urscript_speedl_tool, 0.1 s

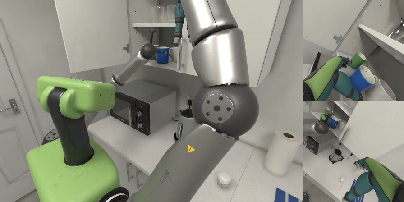R 100 44 503, 0 100 0, 56 0 83, 96, tips 15 -12 123, 21 106 124, 4 106 125, -13 107 122, -28 104 102. L 36 155 1023, 65 26 72, 74 0 -67, 96, tips 15 13 123, 21 -106 124, 4 -106 126, -13 -107 122, -28 -105 102. Camera 758, 0 43 90, 100 1 0

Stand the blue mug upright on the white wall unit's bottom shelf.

speedl(in_tool([0.000, 0.000, 0.000, 0.00, 0.00, 0.00]), a=5) # right
rq_move(0) # right
set_thumb([0.000, 0.000, 0.000]) # right
set_index([0.000, 0.000, 0.000]) # right
set_middle([0.000, 0.000, 0.000]) # right
set_ring([0.000, 0.000, 0.000]) # right
set_little([0.000, 0.000, 0.000]) # right
speedl(in_tool([-0.017, 0.007, -0.098, -0.30, 0.06, 0.07]), a=5) # left
rq_move(0) # left
set_thumb([0.000, 0.000, 0.000]) # left
set_index([0.000, 0.000, 0.000]) # left
set_middle([0.000, 0.000, 0.000]) # left
set_ring([0.000, 0.000, 0.000]) # left
set_little([0.000, 0.000, 0.000]) # left
